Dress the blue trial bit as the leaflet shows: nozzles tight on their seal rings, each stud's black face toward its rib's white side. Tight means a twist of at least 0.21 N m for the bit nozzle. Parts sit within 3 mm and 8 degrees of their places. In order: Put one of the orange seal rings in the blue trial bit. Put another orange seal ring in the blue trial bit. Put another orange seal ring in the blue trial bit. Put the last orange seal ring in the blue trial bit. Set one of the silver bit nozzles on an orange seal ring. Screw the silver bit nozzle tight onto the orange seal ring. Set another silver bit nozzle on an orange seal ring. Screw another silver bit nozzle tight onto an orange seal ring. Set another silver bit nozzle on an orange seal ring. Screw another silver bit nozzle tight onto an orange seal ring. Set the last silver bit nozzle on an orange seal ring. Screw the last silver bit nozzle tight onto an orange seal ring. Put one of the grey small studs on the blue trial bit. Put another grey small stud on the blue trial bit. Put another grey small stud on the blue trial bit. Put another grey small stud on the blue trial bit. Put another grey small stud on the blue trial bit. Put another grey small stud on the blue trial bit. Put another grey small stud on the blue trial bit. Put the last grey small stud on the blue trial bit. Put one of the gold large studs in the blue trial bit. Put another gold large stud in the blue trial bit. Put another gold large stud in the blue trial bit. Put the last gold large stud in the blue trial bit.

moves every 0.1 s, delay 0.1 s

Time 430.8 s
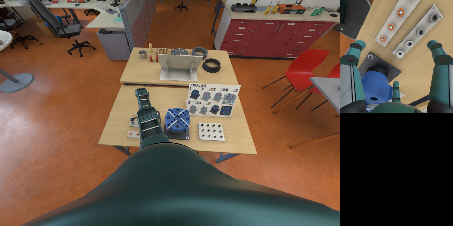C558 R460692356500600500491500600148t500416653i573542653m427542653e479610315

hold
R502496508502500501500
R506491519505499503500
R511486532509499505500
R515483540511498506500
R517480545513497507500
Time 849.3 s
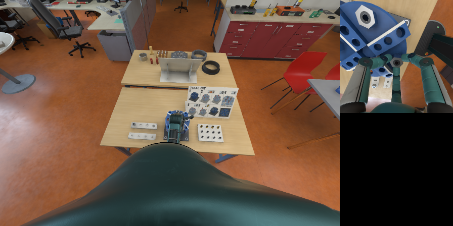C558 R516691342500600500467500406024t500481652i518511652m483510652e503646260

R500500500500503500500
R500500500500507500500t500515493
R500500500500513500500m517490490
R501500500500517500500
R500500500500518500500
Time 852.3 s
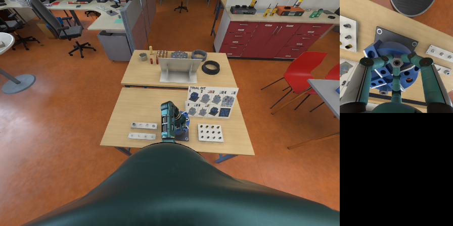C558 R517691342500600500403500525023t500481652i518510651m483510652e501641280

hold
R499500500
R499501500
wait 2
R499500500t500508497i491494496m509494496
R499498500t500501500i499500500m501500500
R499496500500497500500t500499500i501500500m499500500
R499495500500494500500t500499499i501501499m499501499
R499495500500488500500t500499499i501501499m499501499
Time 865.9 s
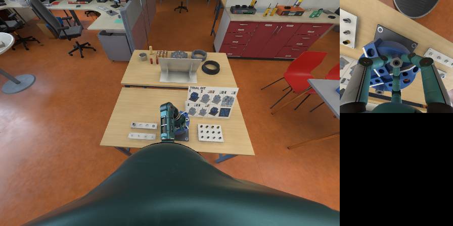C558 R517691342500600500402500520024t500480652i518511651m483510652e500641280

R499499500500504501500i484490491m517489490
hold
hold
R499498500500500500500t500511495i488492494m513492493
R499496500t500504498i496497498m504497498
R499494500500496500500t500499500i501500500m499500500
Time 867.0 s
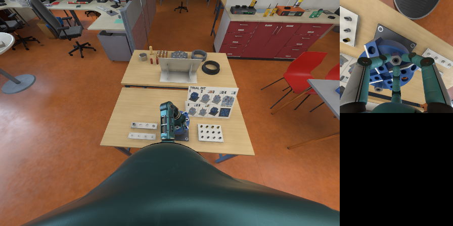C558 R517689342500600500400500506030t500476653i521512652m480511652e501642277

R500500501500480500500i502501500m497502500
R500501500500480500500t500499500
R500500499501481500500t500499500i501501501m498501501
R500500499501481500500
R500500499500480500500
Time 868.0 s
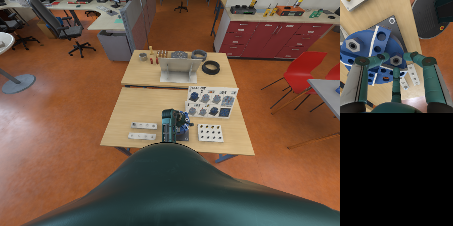C558 R517689341500600500420500440038t500472653i524514653m476514653e502645266

R499500500500480500500
R500500500501481500500
R500499500501481500500
R500500500500481501500
R500502500500481501500
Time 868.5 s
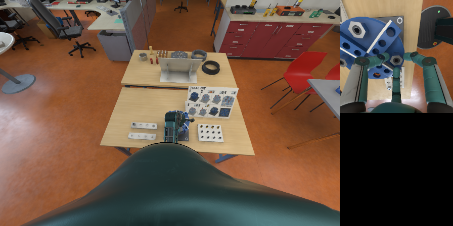C558 R516689341500600500445500416038t500472653i524514653m476514653e502646262

R500503500500483500500
R500504500500488500500
R500504500500492500500
R500504500500495500500
R500502500
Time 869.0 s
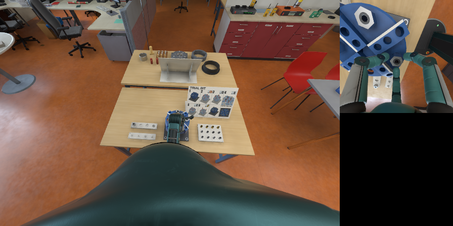C558 R516691341500600500466500406038t500472653i524514653m476514653e503646261

R499501500500499500500
hold
R500500499
hold
Rt500503500i497498500m503498500
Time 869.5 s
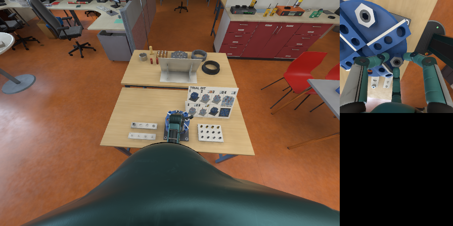C558 R516691341500600500467500405038t500472653i524514653m476514653e503646260

Rt500505500i495497500m505497500
Rt500505500
Rt500505500i495497500m505497500
Rt500503500i495497500m505497500
Rt500500499i499500500m505497500
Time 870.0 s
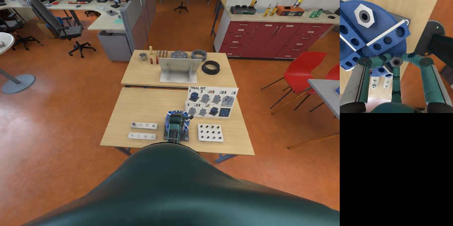C558 R516691341500600500467500405027t500478653i519511653m482511653e503646260

Rt500502499i497498499m502499499
R500500500500503500500t500509497i490494495m508495496
R500500500500508500500t500513495i484491492m513492492
R500500500500513500500t500513495m514492492
R500499500500516500500
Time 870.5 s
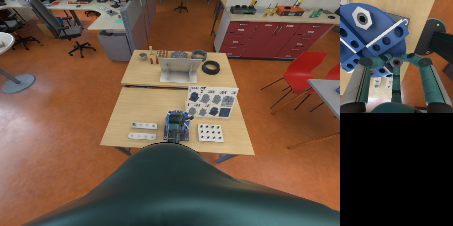C558 R516691341500600500458500409023t500479652i517510653m484509652e502646261

R501499500500518500500
R501499500500519500500
R501500500500519500500
R500500500500518500500i485491492
R500500500500518500500t500511495
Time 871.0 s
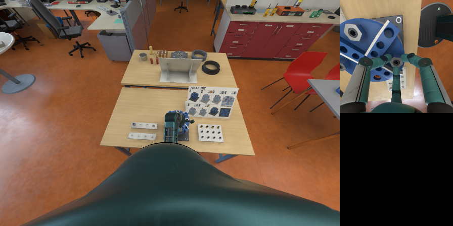C558 R517691341500600500431500427023t500479652i517510653m484509652e502645264

R500500500500519500500i486491492
R500500500500519500500
R500500500500519500500
R500499500500518500500
R500499500500518500500
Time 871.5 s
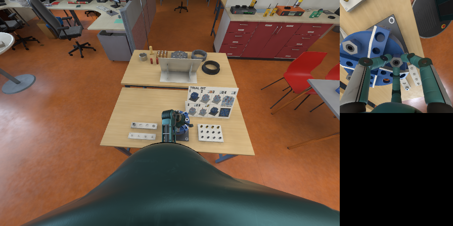C558 R516691341500600501411500454023t500479652i517510653m484509652e501645268

R501500500499518500500
R500500499499519500500
R500500499500519500500
R500499499500519500500i486491493
R500499499500518500500i486491493
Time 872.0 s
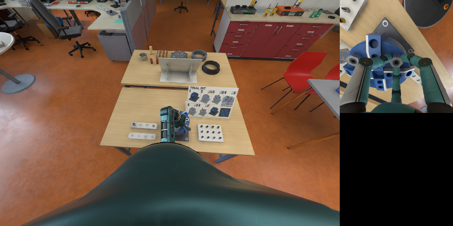C558 R517691341500600501401500485023t500479652i517510652m484509652e501643273

R499499499499518500500i486491493
R499499499499518500500i486491493
R500499499500518500500t500512495i485491492m514492492
R500499499500516500500t500514494i483489491m516490491
R499500499500513500500t500512495i485490492m514491492
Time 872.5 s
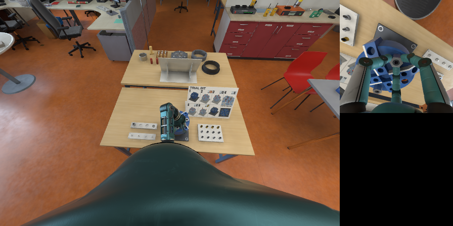C558 R516691341500600500401500516023t500479652i517510653m484509652e501641278

R499499499500509500500i486491493m513492493
R500499499500506501500t500513495i484490492m515491492
Rt500514494i483489490m517490490
Rt500516493i481488489m519489489
Ri481488489
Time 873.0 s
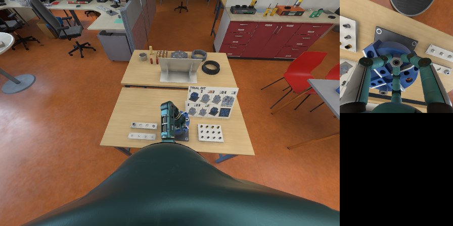C558 R517691341500600500403500526023t500480652i517510653m484509652e501641280

Ri481488489
Rt500512495i485491492m514491492
R499498499t500504499i495497498m505497498
R499497499t500499500i501500500m499500500
R500495499500497500500t500499500
R500493499500494500500t500499499i501501499m499501499
R500495499500488500500t500498499i502501499m499501499
R500498500500484500500t500495500i505503500m495503500
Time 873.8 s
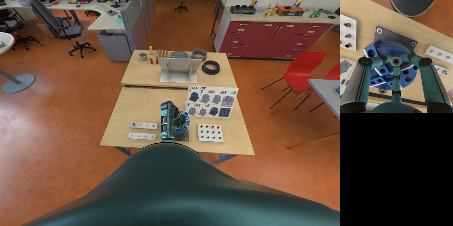C558 R517689341500600500402500521027t500477652i519511652m481511653e501641279

R500500500500481500500t500495500i505503500
R500500501500481500500
R499500501500481500500m498501500
R499500500500481500500
R500500499501481500500
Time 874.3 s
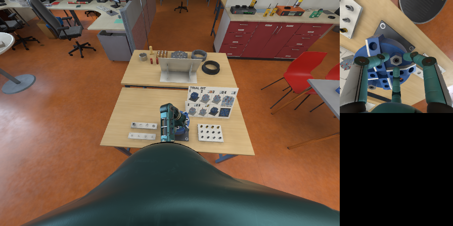C558 R516689342499600499401499488039t500472652i524514652m476514653e501643274

R500500500501481500500
R500501500500481500500
R500500500500482500500
R501500500500482500500
R501500500501481500500
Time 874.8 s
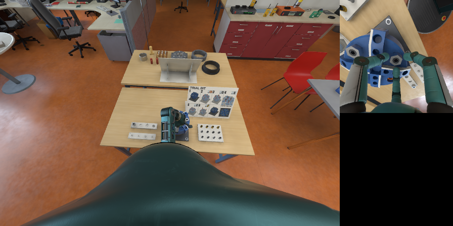C558 R516689341500600500410499456039t500472652i524514652m476514653e501644269

R501500500501481500500
R500500499500481500500
R500500500500482500500
R500500500500482500500
R500501501500483500500
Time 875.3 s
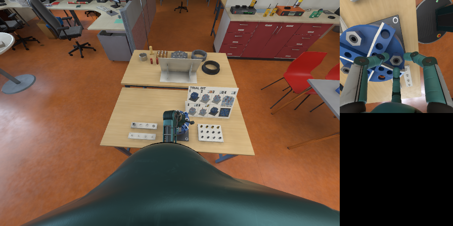C558 R516689341500600500430500429039t500472652i524514652m476514653e502645264

R500503501500485500500
R500504500501489500500
R500504499501493500500
R500503499500496500500
R500502499
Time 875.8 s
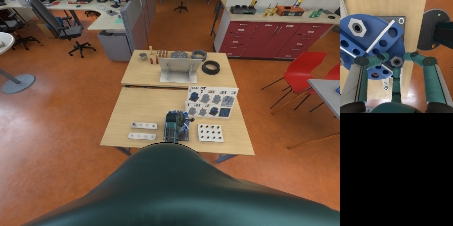C558 R516691342500600500446500416039t500472652i524514652m476514653e502646262

R500501500
hold
hold
Rt500504500i496498500m505497500
hold
Rt500504500i496498500m505497499
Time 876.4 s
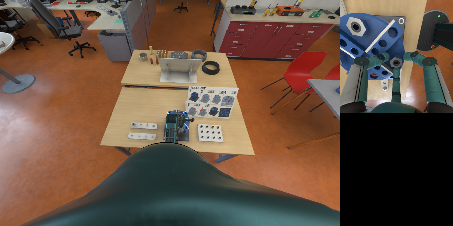C558 R517691341500600500447500415035t500474652i522513652m478513653e502646262

Rt500504500i496498500m505497499
Rt500504500i496498500m505497500
Rt500501500i499500500m501499500
Rt500505497i492496496m508496496
Rt500511495i485492492m515491491
Rt500515493i481489489m519489488
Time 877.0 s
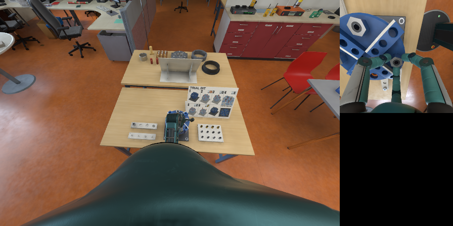C558 R516691341500600500447500415026t500478652i519511652m482510653e502646262

Rm518490490
R500499500500501500500i483490491
R500499500500505500500
R500499500500510500500
R500499500500515500500
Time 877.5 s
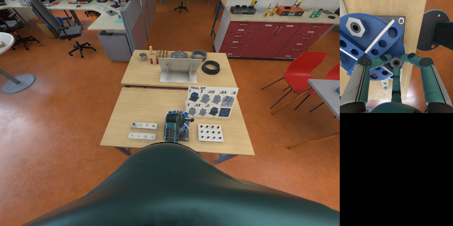C558 R516691341500600500443500418024t500479652i518510652m483510652e502646262

R500499500501518500500
R500499500500520500500
R500499500500520500500
R500499500500519500500
R500499500500519500500t500511495i486492493m515491492
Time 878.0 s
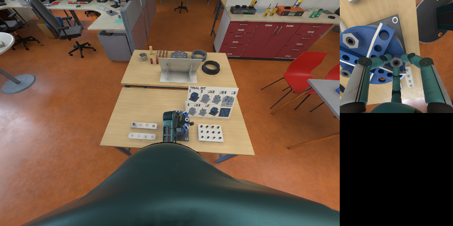C558 R517691341500600500422500438024t500479652i518510652m483510652e502645265

R500499500500519500500t500509497i489493495m512493494
R500499500500519500500
R499499500500519500500t500509496
R499499500499519500500i488493494
R499500499499519500500
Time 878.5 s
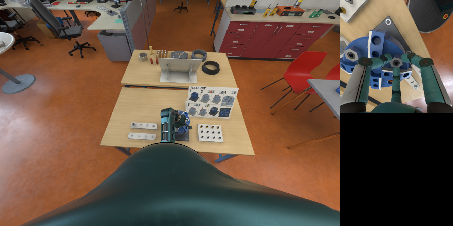C558 R516691341500600501404500471025t500479652i518510652m483510652e501644271

R499500499500519500500
R499499499500519500500
R499499499500519500500t500510496i488493494
R500499499500519500500t500512495i486492493m515491492
R500499499500518500500i486491492m516490491
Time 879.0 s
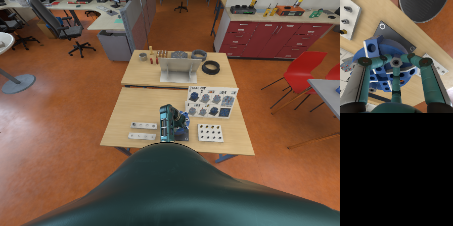C558 R516691341500600501400500504024t500479652i517510652m483510652e500642277

R500499499499515501500t500513494i485491492m517490491
R500499499499511501500
R500499499500507500500t500514494i484490491m517489490
R500499499500504500500
hold
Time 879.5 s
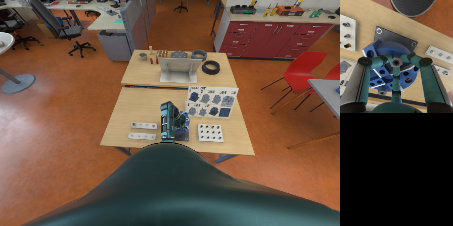C558 R517691341500600500403500525024t500479652i517510651m483510652e501641280

hold
R499498499t500510496i488493494m513492493
R499496500t500503499i496497498m505497498
R500494499500497500500t500499500i501500500m499500500
R500492499500493500500i501501500
R500494499500487500500t500499500i501501500m499501500
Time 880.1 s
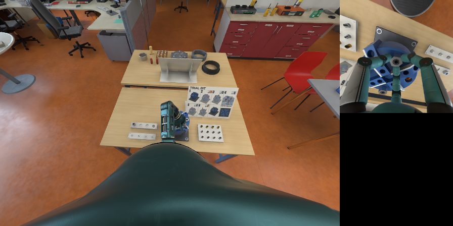C558 R517690341500600500402500522027t500477652i519511652m481511653e501641279

R500498499500482500500t500498499i502501499m499501499
R500501500500480500500t500496500i503502500m497502500
R500501500500480500500t500498500m497502500
R499500500501480500500t500499500
R499500500501480500500t500499500i502501500m498501500
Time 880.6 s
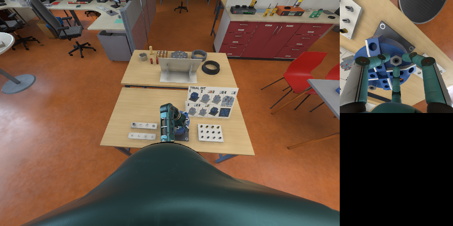C558 R516689341500600500400500492033t500474652i521512652m478513652e501642276

R500499500500481500500t500498500m498501500
R500500500500481500500i502501501
R500500501500481500500t500499501
R500500500501480500500
R501500500501480500500
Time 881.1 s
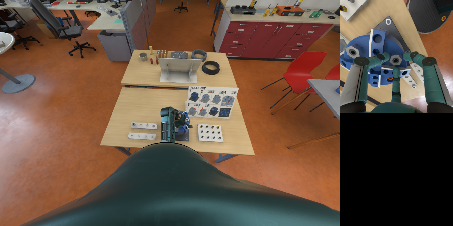C558 R516689342500600500411500455038t500472653i524514653m476514652e501644269

R501500500500481500500
R500500500500481500500
R499499500500480500500
R500500500500480500500
R501500500501481500500
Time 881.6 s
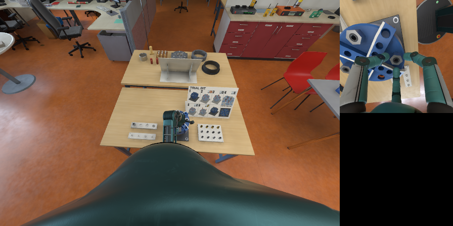C558 R516689341500600499432500427038t500472653i524514653m476514652e502645264

R501500500501481500500
R500500500500481500500
R500502500500481500500
R499503500500483501500
R499504499500488501500
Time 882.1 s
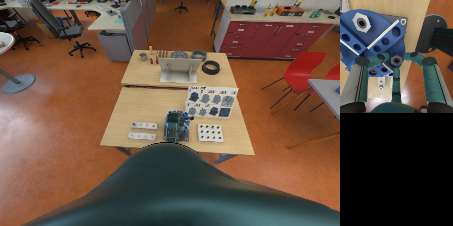C558 R516690341500600500457500410038t500472653i524514653m476514652e502646262

R500504500500492500500
R500504499500495500500
R500503500
R500501500500499500500
R500500500
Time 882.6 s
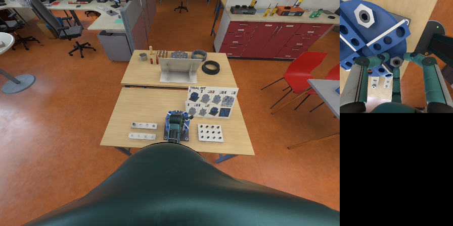C558 R516691341500600500467500406038t500472653i524514653m476514652e503646260

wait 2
Rt500504500i497498500m502499500
Rt500506500i495497500m504498500
Rt500506500
Rt500506500i495497500m504498500
Rt500501499i500500499m504498500
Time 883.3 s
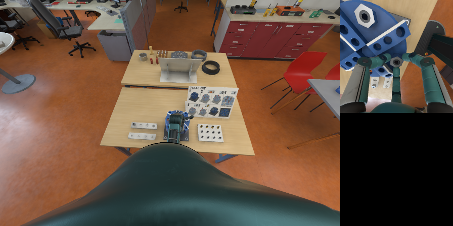C558 R516691341500600500467500405030t500477653i521512653m479512652e503646260

R500501500500504500500t500500499i500500499m504498500
R499501500500508500500t500503499i497498499m501500500
R500500500500513500500t500510497i489494496m507496497
R500500500500516500500t500514495i484490493m512493493
R500500500500518500500t500514494i483490492m514492492
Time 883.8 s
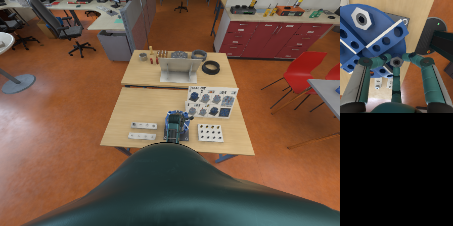C558 R516691341500600500458500409027t500478653i520512653m482511653e503646261

R500500499500519500500t500514494
R500499499500519500500
R500499500500518500500i484490492m514492493
R500499500500518500500t500516493i482489490m516491491
R499499500500519500500i481489490m517490491
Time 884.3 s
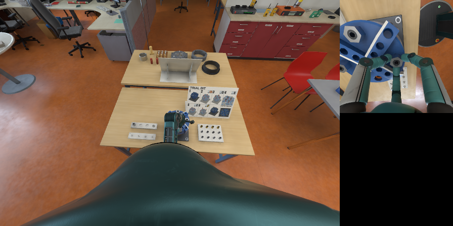C558 R516691341500600500429500430025t500479653i519511652m483510652e502645264

R499499499500519500500t500517492m517490490
R499499499500518500500i481488489
R499499499500518500500
R499499499500519500500
R499499499499519500500
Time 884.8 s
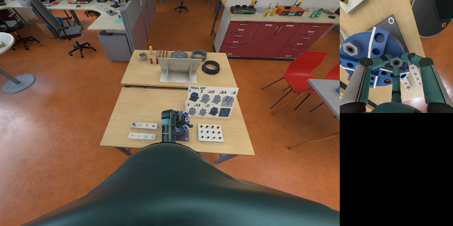C558 R516691341500600501411500454024t500480653i518511652m483510652e501645267

R499499499499518500500
R499499499500518500500
R499499499500519500500
R499499499500519500500
R499499499499518501500i482488490m517490490
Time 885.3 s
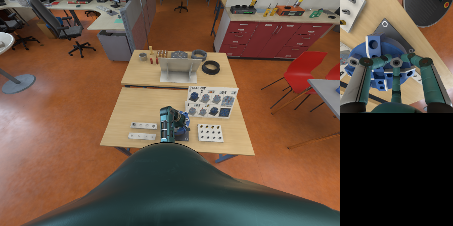C558 R516691341500600501401500485024t500479653i518511652m483510652e500643273

R499499500499518501500
R499499500500518500500
R499499500500516500500
R499499500500512500500
R498499499500509501500
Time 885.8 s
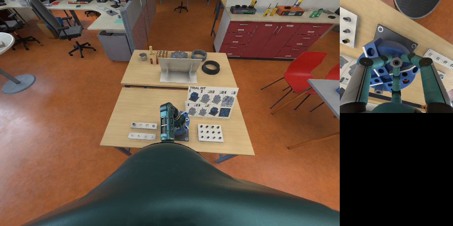C558 R517691342500600500402500519024t500480653i518511652m483510652e500641279

R498499499500506500500i482488490m517489490
Ri482488490m517489490
Ri482488490m517489490
Ri482488490m517489490
Ri482488490m517489490
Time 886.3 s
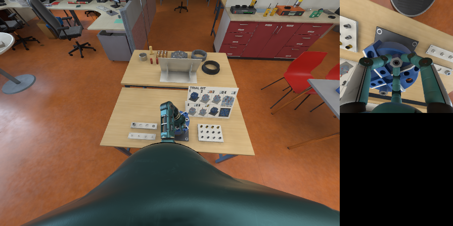C558 R516691341501600500403501526024t500479653i518510652m483510652e500641280

Rt500513494i487491493m513491493
R499498499t500504498i495497498m504497498
R499497499500499501500t500499500i501500500m499500500
R499495499500496501500t500499500
R499493500500493500500t500499500i502501500m499501500
R500495500500487500500t500499500i502501500m498501500
R500498500500483500500t500495499i505503500m495503500
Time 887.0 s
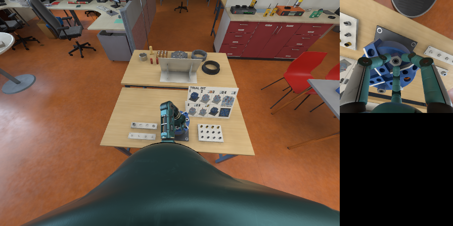C558 R516689342500600500402500519029t500476653i520511653m481511652e501641280

R500500499500481500500i504502500
R500500499500480500500
R500500500500480500500t500499500
R500500500500480500500
R500500500500480500500
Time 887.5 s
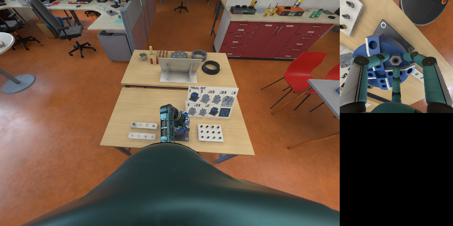C558 R516689341500600500401500485039t500472652i524514653m476514652e501643274

R500500499500480500500t500501500
R500500500501481500500
R500500500501481500500
R500501500500481500500
R500500500500480500500
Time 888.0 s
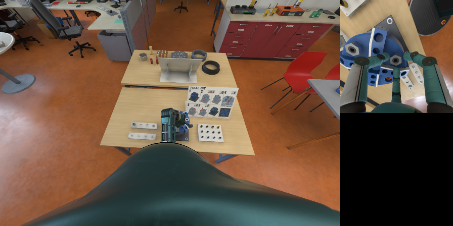C558 R516689341500600500414500449038t500472652i524514653m476514652e501645268

R500501500500480500500
R500500500501480500500
R500500500500481500500
R500499500500481500500
R500499500500481500500
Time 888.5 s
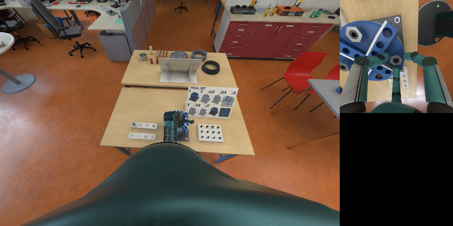C558 R516689341500600499437500423038t500473652i524514653m476514652e502645264

R500500500501480501500
R500501500501481501500
R500503500500483500500
R500504500500488500500
R500504500500492500500
